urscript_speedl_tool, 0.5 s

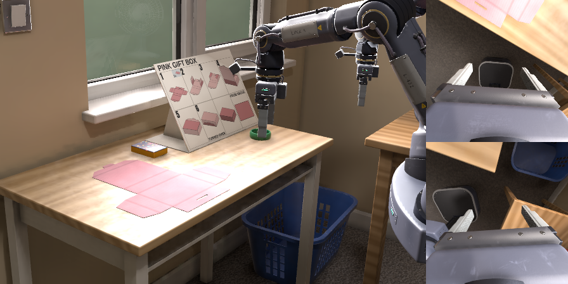R 515 457 1836, 0 100 0, 24 0 97, 110. L 147 418 1361, 0 100 0, 24 0 97, 110. Base. Camera 609, 1 32 95, 100 -3 0

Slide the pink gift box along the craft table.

speedl(in_tool([0.000, -0.001, -0.001, 0.00, 0.00, 0.00]), a=5) # right
rq_move(0) # right
speedl(in_tool([0.000, -0.001, 0.000, 0.00, 0.00, 0.00]), a=5) # left
rq_move(0) # left
set_base([0.140, 0.109, -0.187])
